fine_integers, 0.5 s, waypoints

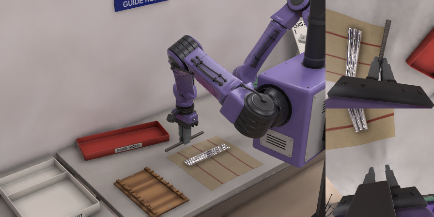R 422 -185 860, -1 0 -100, 99 -14 0, 32. L 512 52 849, 0 0 -100, 100 -5 0, 12. Base. Camera -582 1209 1815, 64 -61 -46, -70 -72 -2
42212,-18491,86033,-23698,-20592,77,3231,51184,5211,84854,22696,21680,24,1177,0,0,0

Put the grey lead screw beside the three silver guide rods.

42207,-18495,86045,-23701,-20594,69,3231,44799,3146,84579,23474,20899,-42,626,10,0,-1
